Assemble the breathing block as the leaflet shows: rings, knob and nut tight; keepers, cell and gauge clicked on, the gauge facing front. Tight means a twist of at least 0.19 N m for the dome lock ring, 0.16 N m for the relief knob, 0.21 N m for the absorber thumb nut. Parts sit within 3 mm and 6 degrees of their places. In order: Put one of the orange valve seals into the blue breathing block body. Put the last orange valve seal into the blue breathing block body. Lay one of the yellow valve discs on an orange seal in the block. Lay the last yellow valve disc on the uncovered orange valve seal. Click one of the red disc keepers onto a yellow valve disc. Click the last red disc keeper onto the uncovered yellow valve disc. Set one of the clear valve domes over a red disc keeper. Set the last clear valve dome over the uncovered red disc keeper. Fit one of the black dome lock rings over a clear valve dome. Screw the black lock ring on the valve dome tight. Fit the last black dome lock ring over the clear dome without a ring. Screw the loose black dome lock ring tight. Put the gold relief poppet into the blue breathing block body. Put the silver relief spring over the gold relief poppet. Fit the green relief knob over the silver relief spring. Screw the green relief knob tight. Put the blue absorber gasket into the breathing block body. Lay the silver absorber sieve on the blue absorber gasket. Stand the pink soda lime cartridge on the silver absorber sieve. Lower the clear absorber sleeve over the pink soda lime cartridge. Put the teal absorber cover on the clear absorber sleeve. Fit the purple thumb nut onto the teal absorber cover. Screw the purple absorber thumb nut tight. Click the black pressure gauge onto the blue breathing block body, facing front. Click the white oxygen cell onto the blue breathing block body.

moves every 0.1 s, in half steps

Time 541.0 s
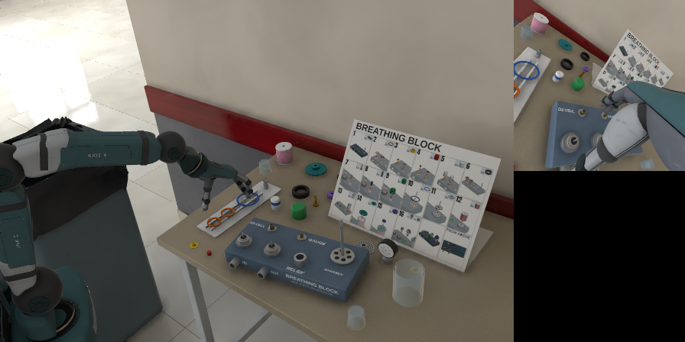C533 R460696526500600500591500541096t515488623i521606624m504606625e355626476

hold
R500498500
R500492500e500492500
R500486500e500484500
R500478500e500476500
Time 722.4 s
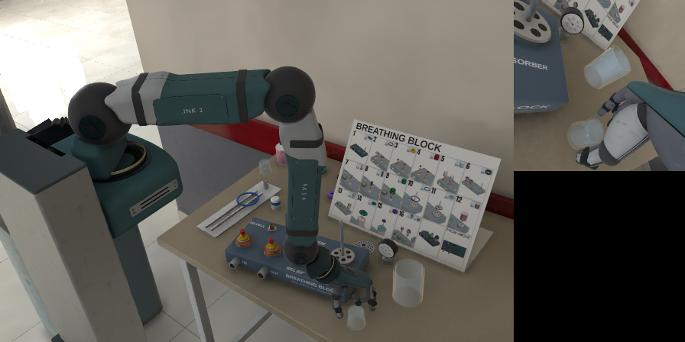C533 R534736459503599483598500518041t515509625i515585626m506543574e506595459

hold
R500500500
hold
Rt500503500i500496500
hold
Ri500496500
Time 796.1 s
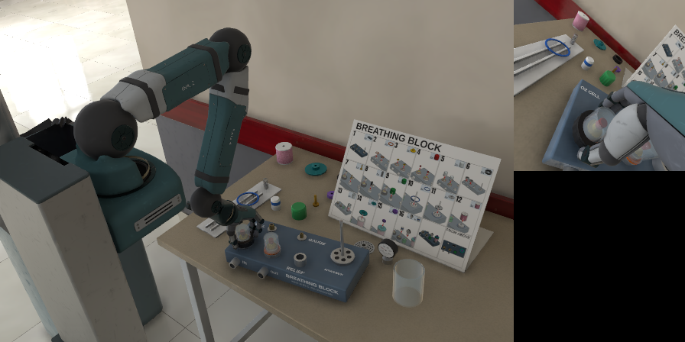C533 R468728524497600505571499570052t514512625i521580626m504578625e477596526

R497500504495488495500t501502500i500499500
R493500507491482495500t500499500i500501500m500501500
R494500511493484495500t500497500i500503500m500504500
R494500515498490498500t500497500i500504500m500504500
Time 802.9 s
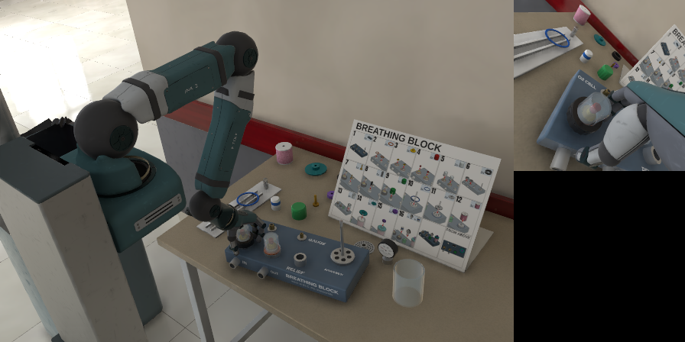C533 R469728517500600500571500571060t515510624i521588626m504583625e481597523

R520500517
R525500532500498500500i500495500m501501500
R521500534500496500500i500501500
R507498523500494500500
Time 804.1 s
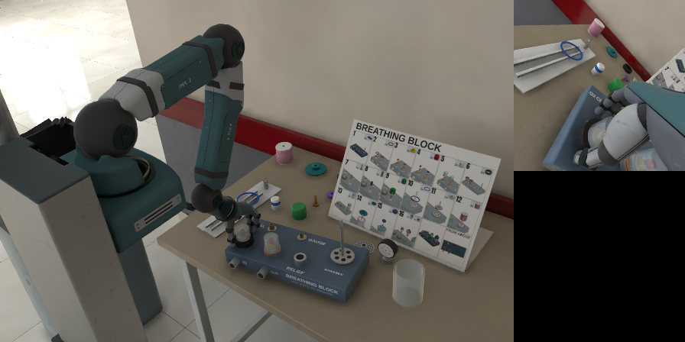C533 R466728528500600499561500579063t517506625i521584626m505584625e473594529

R490498523502494500500t502509500
R483498507502494500500t500509500
R472500488t499508499
R463500476500494500500t498504499
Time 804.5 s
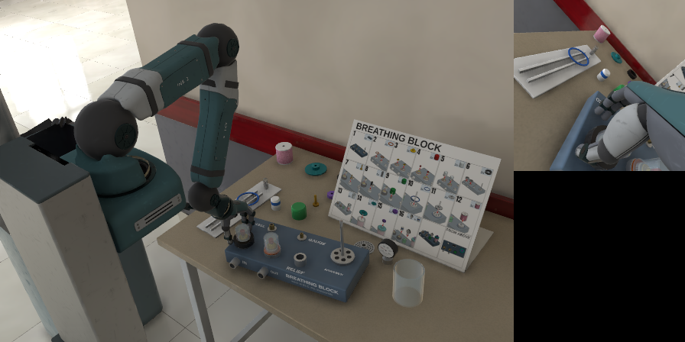C533 R463728529500600500558500582055t518514625i521584626m505584625e470595532

R467500475t498497500
R488500486500500500500t498494501
R511500494500504500500
R523500495500508500500t499497500m499497500
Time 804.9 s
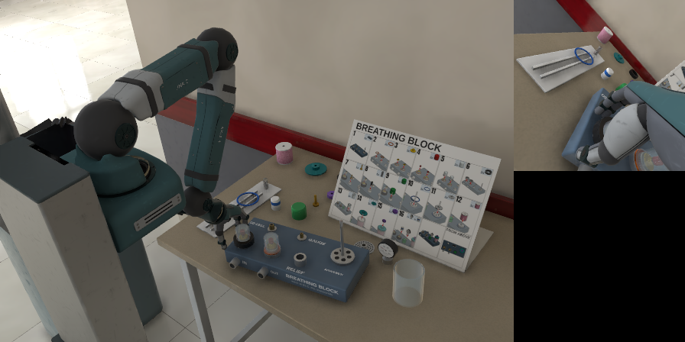C533 R460728526500600500557500582060t516510625i521584626m505587626e469597532

R526500492500510500500
R524500488500510500500m498496499
R519502485500510500500
R512502488m499495499
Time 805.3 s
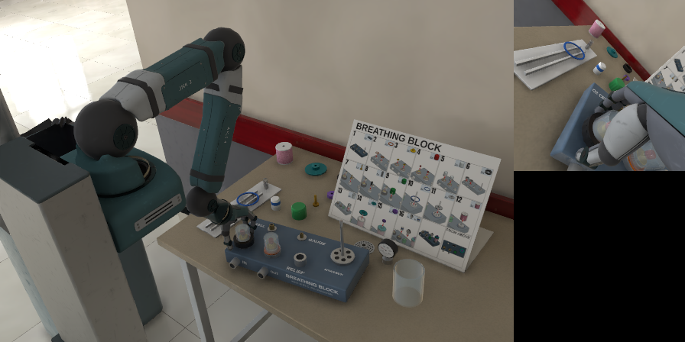C533 R464728524500600500562499578061t515509625i521584626m504587625e473596529

R505500493
Rm500494500
hold
R501500494i500499499
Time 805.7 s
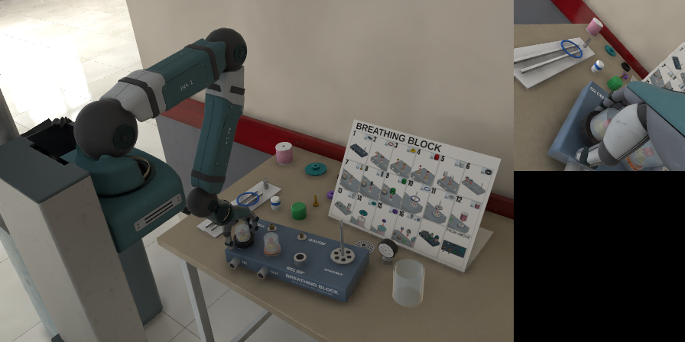C533 R465728524501600500563499578061t515509624i521585626m504586625e474596528

R510500487500506502500m500494499
R519500481500510502500
R518500474500512500500i499498500
R514500474500510500500i499497500
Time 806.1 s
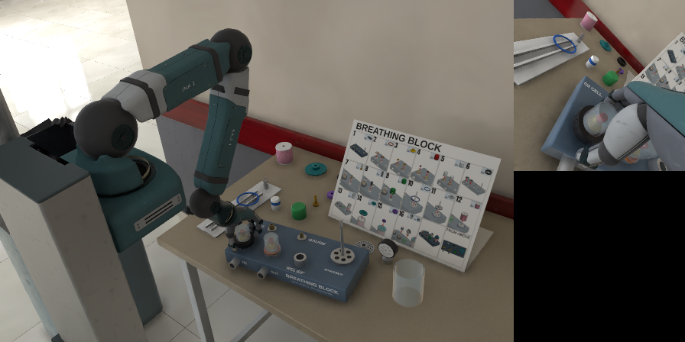C533 R468728521500600500567500574059t515509624i522587625m504581625e478596526

R508500473500510500500i499496500m500501500
R506500475500508500500i499495500m500504501
R511502494i500494500
R520502517498500500500
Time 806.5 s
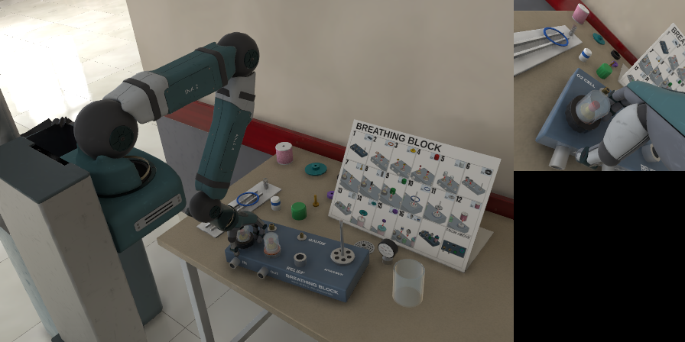C533 R470728517500600500571500570060t515509624i520585625m504583625e481597523

R525500532498498500500i500496500
R523498532500498500500i500501501
R507498521500496500500
R488500512500494500500i500502500
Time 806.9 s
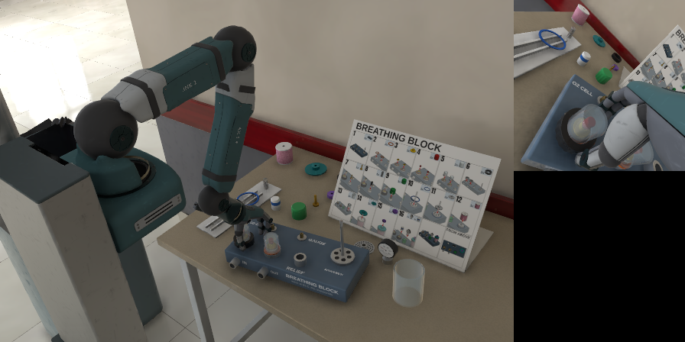C533 R474728523500600500569500572063t513506624i521583626m504584625e479594523

R480500511500492500500t502504500
R478500511500492500500t504505500
R480500513500492500500t505506500i500501500
R481500517500492500500t505507500
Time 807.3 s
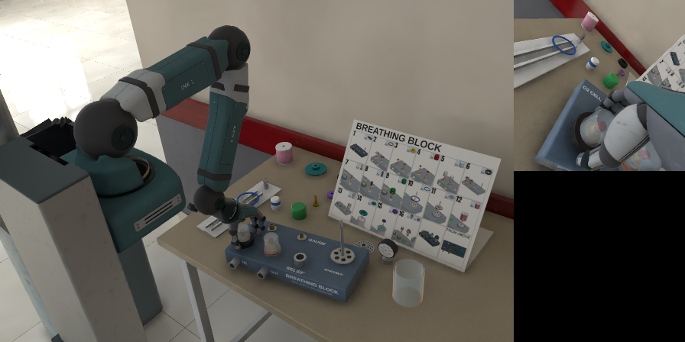C533 R469729525500600499565500576063t513506624i521584625m504584625e476594527

R483500520502492500500t505507500
R486498522502492500500t504508500
R490498525500492500500t503509500
R492500523500492500500
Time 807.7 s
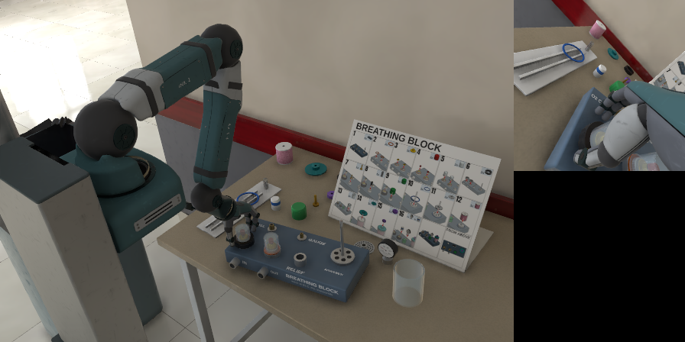C533 R466729529500600500560500580062t517507624i521584625m504584625e472594530

R483500505500494500500t500509500
R470498485500496500500
R464500474500496500500t498504500
R466500474500496500500t498497500
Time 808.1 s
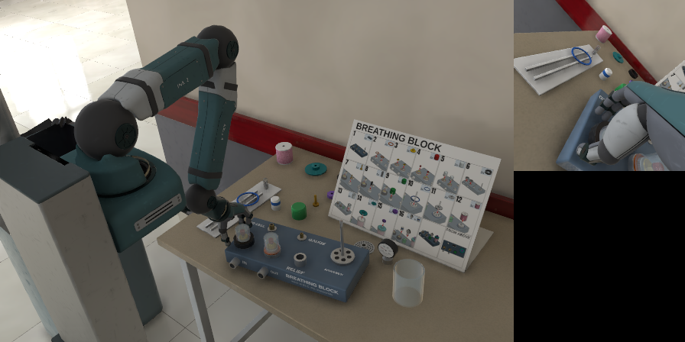C533 R461728527500600500557500582054t517515624i521584625m504584625e469596532

R488500486500500500500t498495500
R511502494500504500500
R523502495500508500500t499497500m500496499
R524500492500510500500m500496499
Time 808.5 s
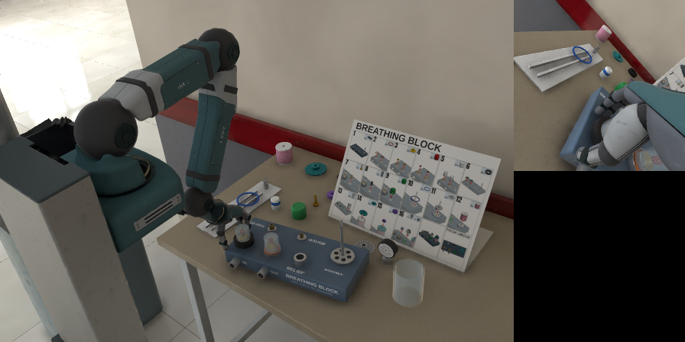C533 R461729525500600500558500581060t516510624i521584625m504587626e470597532

R522500487500510500500m500495499
R519500485500510500500
R512500488m499494499
R505500491
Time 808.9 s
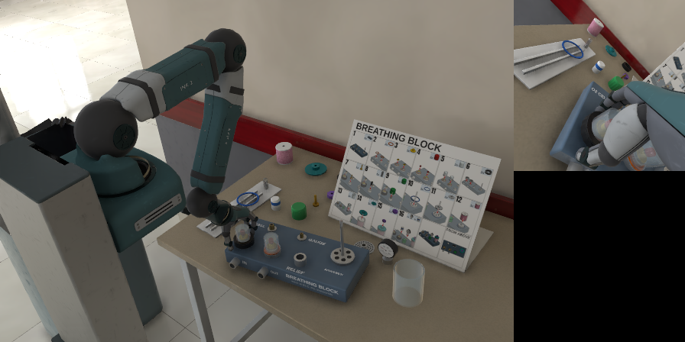C533 R465729524500600501563499578061t515510624i521585625m505587625e474597529

Rm499493500
hold
R501500494i500498500m499493500
R510500487500506502500m500492499
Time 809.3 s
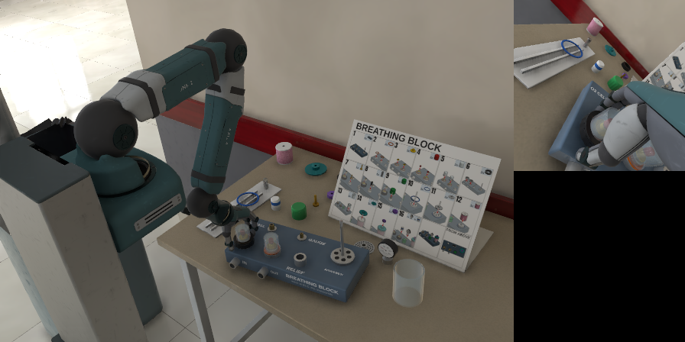C533 R465728524500600500563499578061t515510624i521585625m504586626e474597529

R519500481500510502500m500492499
R518500474500512500500i501497500
R514500472500510500500
R507500471498508500500
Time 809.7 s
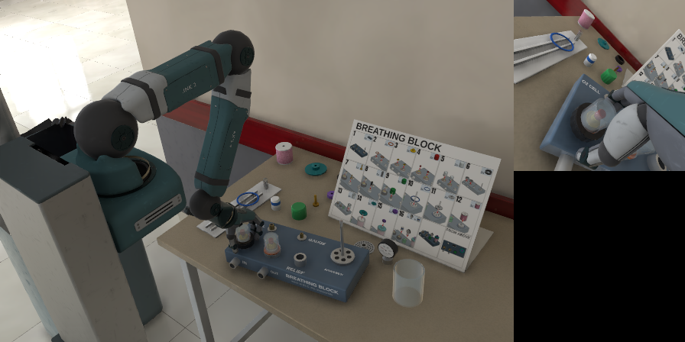C533 R469728520500600501568499573058t515510624i522587625m504579625e479597525

R504500474498508500500i499494500m500503500
R511500494m500505500
R520500517500500500500i499492500
R526500530i500494500
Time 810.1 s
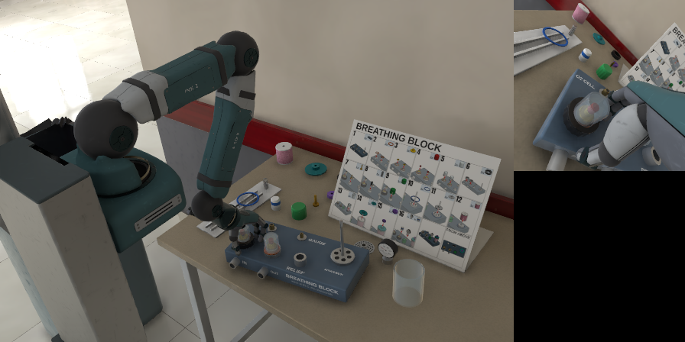C533 R471729519500600500570500571058t515509624i521582625m504583625e480596523

R523500532500498500500i500501500
R507500521500496500500i500503500m500501500
R488500510500494500500
R480500509500492500500
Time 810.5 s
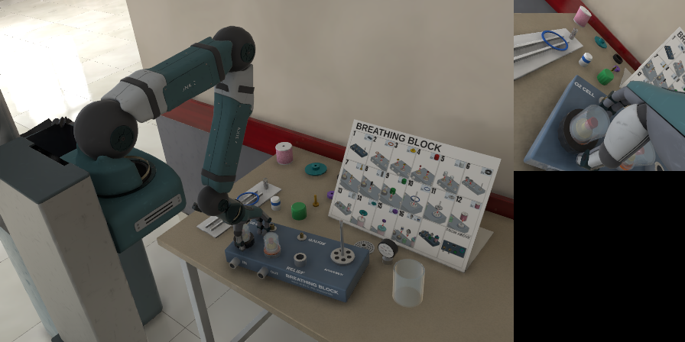C533 R473729523500600500568500573062t512507624i521583625m504584625e479594524

R478500511500492500500t503504500
R480500513500492500500t504504501m500500501
R481500515500492500500t505505501
R483500520500492500500t505506500
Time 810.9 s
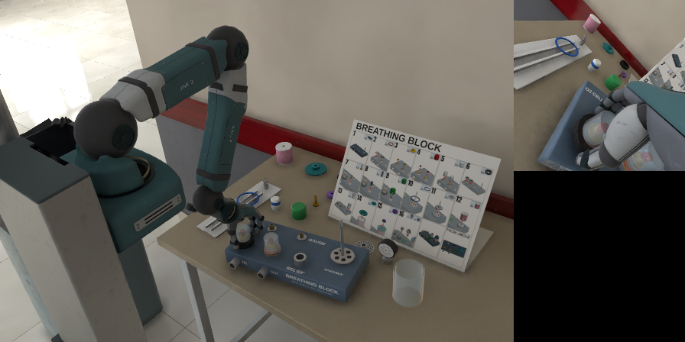C533 R468729526500600500564500577063t513506624i521584625m504584625e475595528

R486500522500492500500t505507500
R490500525500492500500t503508500
R490500523502494500500
R483500505502494500500t500508500
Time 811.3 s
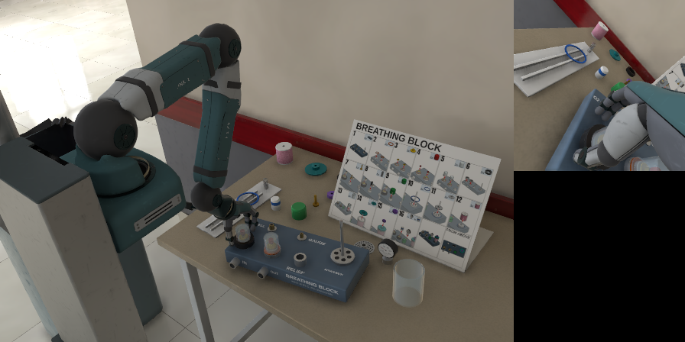C533 R465729530500600500559500581061t518508624i521584625m504584626e471594531

R472500488500494500500t499508500
R463500476500494500500t498503500
R466500474t498497500
R488500484500500500500t498495500
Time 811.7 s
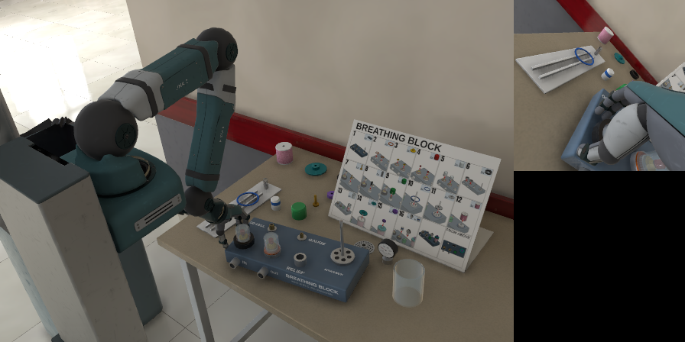C533 R460729526500600500556500583055t517514624i521584625m504584626e468597533

R511502494500504500500
R523500495500508500500m500497499
R526500492500510502500m499496499
R524500488500510502500
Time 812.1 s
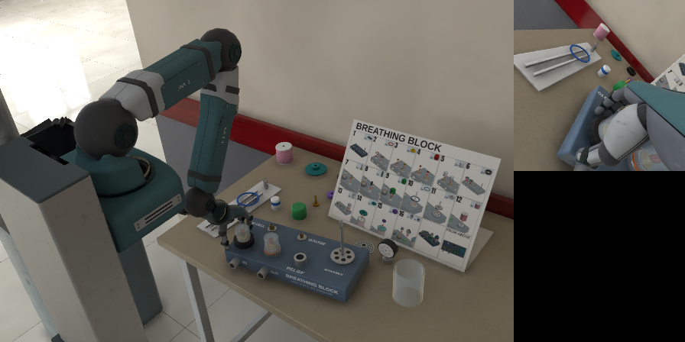C533 R462729525500600500560500580061t515510624i521584625m505587625e471597531

R519500485500510500500m499495499
R512500486
Rm499494499
Rm499493500
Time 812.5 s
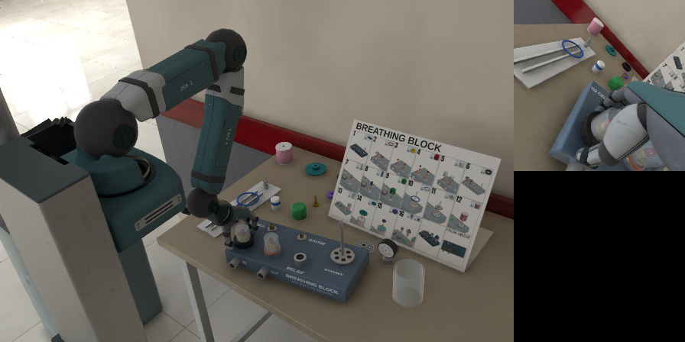C533 R465729524500600500563500578061t515509624i521585625m504587625e474597529

hold
R501500494m500493500
R510500487500506502500m500492499
R519502479500510502500
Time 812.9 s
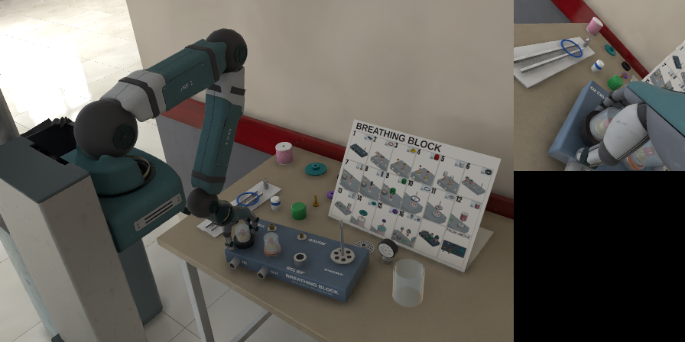C533 R466729523500600500564500577061t515509624i521585625m504585625e475597528

R520502475500512500500i500498500m500493499
R514500472500510500500
R509500471498510500500i499495501
R506500475498508500500m500503501
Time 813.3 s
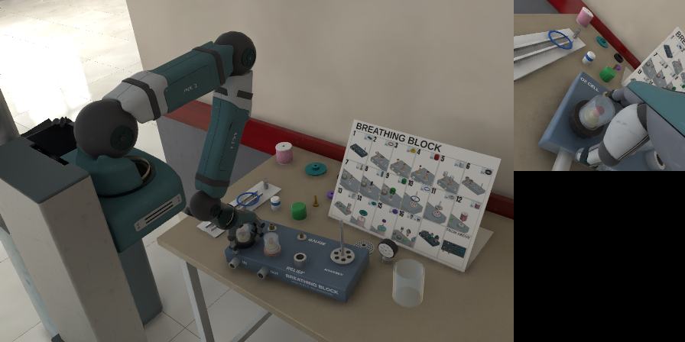C533 R469729519500600500569500573059t515509624i522588625m504579625e480597524

R511500494i499493501m500505501
R520500515i499492500
R526498530500498500500m500503500
R523498532i500501499
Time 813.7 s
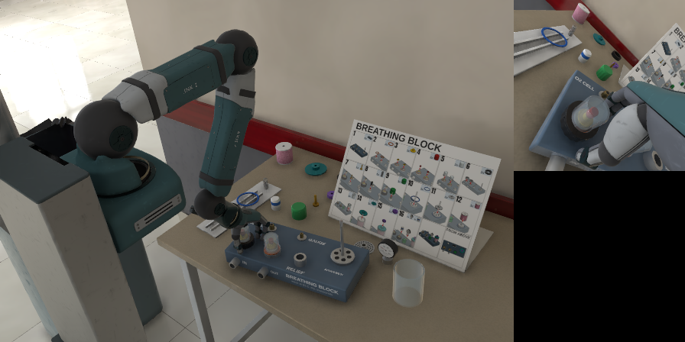C533 R473729521500600500570500571058t515509624i520581626m504584625e480595523

R507500521500496500500i501503500
R488500510500494500500
R480500509500492500500i501502500
R478502511500492500500t504503500
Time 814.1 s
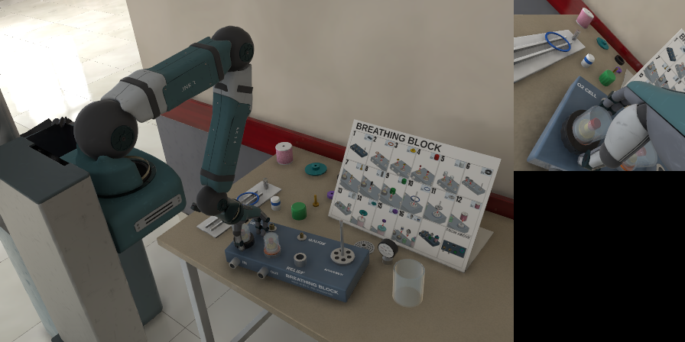C533 R472729524500600500567500574062t510507624i521584626m504584625e478594525

R478502513500492500500t507504501
R481500517500492500500t508505501
R485500520502492500500t507506501
R488500522502492500500t507507500
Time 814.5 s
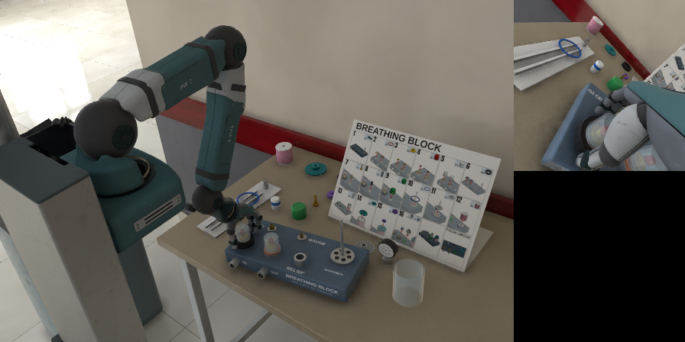C533 R467729527500600500562500578064t514505624i521584625m504584625e474595529

R490500523500494500500t506509500
R491498521500494500500
R483498505502494500500t501509500
R470500487500494500500
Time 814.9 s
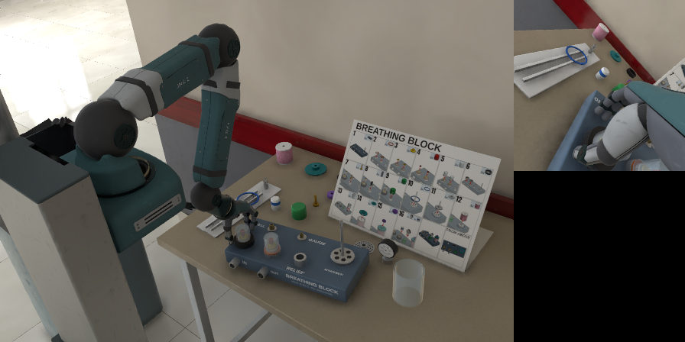C533 R464729530500600500558500581058t520511624i521584625m504584625e470594531

R463502476500494500500t497502500
R467500475t496497500
R488500484500500500500t497495500
R511500494500504500500t498496500
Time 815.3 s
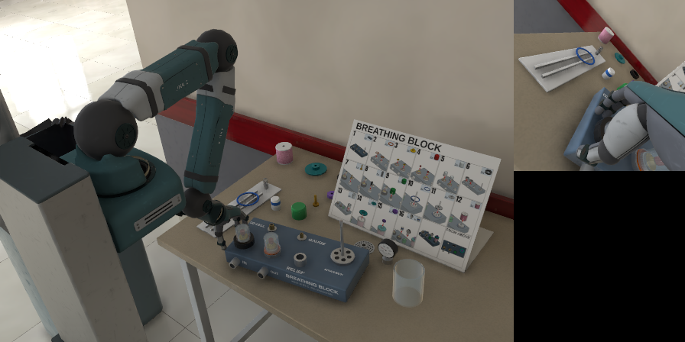C533 R459729525500600500556500583059t516512625i521584625m504588626e469598533

R523500495500508500500m500496500
R526500492500510500500t499499500m499496500
R524500488500510502500m499495500
R521500485500510502500m499494499
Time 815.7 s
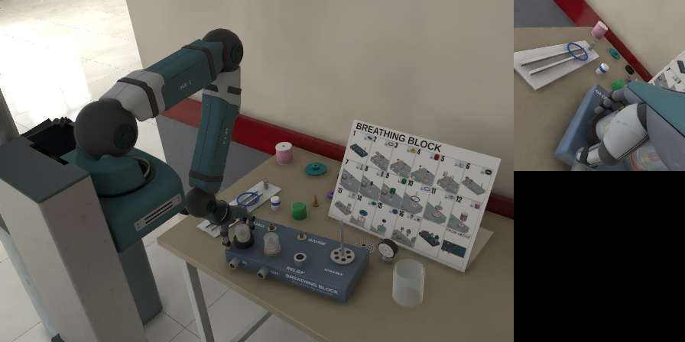C533 R463729525500600500561500579061t515510625i521584625m505587626e472597530

R512500488
Rm499493499
Ri499499500
Rm499493499
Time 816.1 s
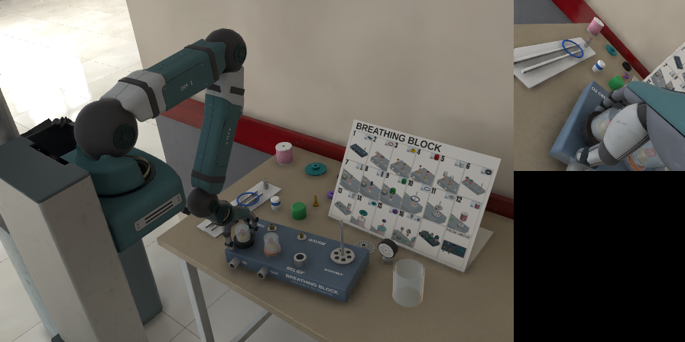C533 R465729524500600500563500578061t515510625i522585625m504587626e474597529

R503500494t500497500i499502500m499495499
R511500496500502498500i499503500
R521498497499500494500m500496499
R516498500497492491500i500501500
